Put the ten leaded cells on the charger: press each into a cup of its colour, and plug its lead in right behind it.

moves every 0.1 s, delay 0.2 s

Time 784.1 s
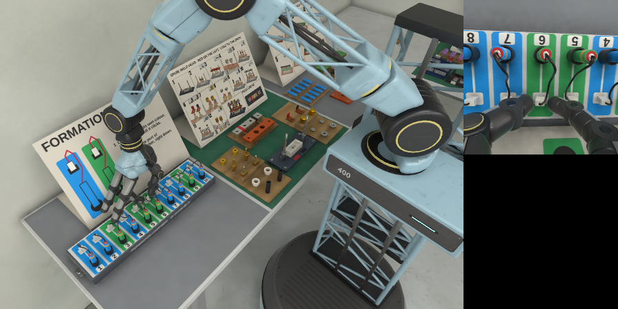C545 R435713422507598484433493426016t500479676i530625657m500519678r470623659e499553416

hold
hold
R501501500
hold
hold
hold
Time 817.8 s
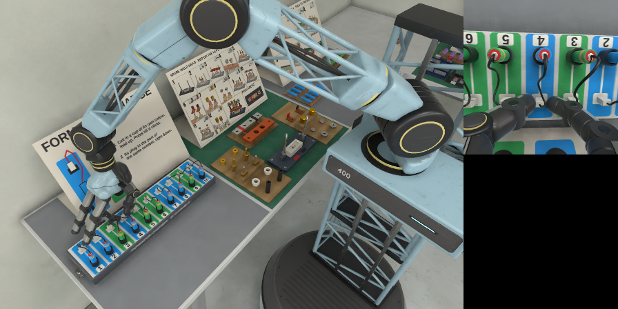C545 R420714404507598484433493426011t500482676i530624657m500517678r470624657e494561405

Rm500494499
Rt500503499m500497499
Rt500509497i500497503m500488495r500499501
Rt500516494i500495505m500479490r500495504
Rt500519491i500493506m500473486r500492507
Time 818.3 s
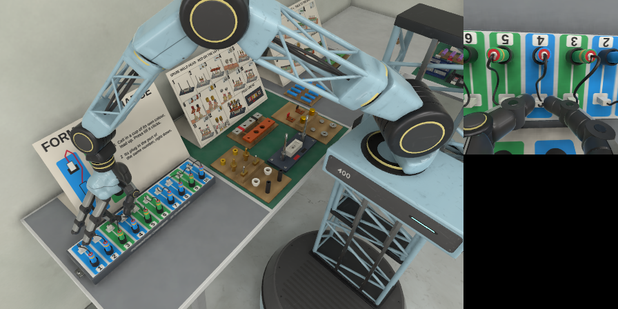C545 R420714404507598484433493426008t500481676i530624657m500513679r470624657e494561405

Rt500518492i500492506r500492506
Ri500492506r500492506
R500499501i500492506r500492506
Ri500492505r500492505
Ri500492505r500492505
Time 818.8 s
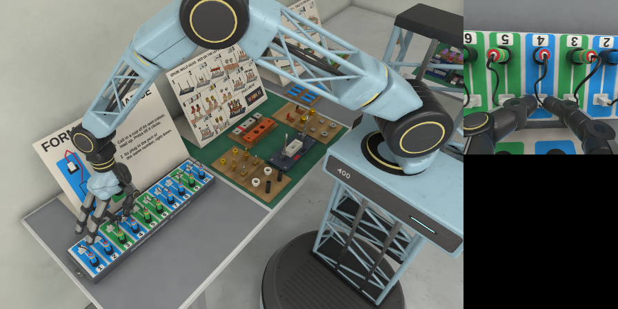C545 R420714404507598484433493426006t500484675i530615665m500513678r470614666e494561405

Ri500492505r500493504
Ri500492505r500492504
Ri500492505r500493504
Ri500493503r500493503
Ri500496502r500494503
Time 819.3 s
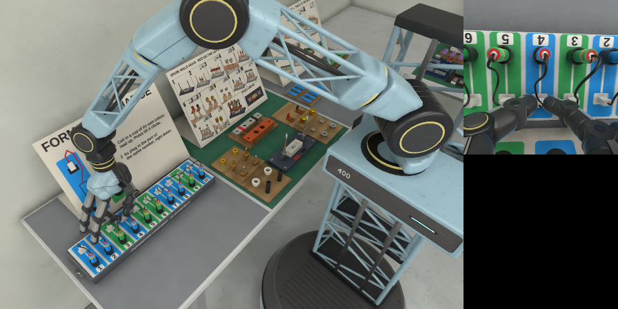C545 R420714404507598484433493426006t500484675i530603673m500513678r470602673e494561405

hold
Ri500497501r500497501
hold
R501497500
R501496500
